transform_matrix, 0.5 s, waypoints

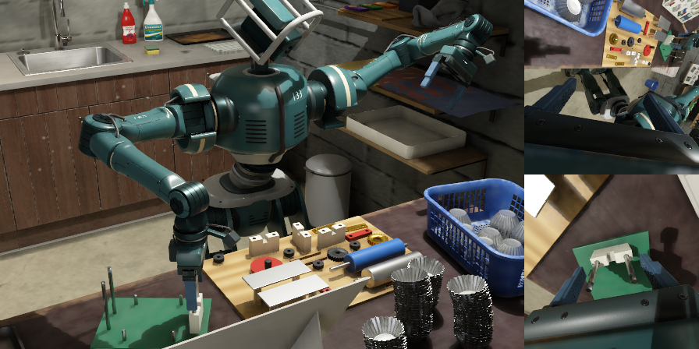R 500 -378 100, 0 0 -100, 90 -45 0, 89. L 264 420 346, 10 -61 -79, -2 -79 61, 110. Base. Camera 1522 -715 851, -82 39 -42, 43 90 0
right matrix: 0.445 0.895 0.005 0.500 0.895 -0.445 0.005 -0.378 0.007 0.002 -1.000 0.100; gripper: 0.089
left matrix: 0.995 -0.022 0.099 0.264 0.043 -0.791 -0.610 0.420 0.092 0.611 -0.786 0.346; gripper: 0.110
base: 0.000 0.000 0.000

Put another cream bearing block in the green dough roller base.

right matrix: 0.461 0.887 0.004 0.488 0.887 -0.461 0.005 -0.363 0.006 0.001 -1.000 0.201
left matrix: 0.995 -0.022 0.099 0.264 0.043 -0.791 -0.610 0.420 0.091 0.611 -0.786 0.346
base: 0.000 0.000 -0.001
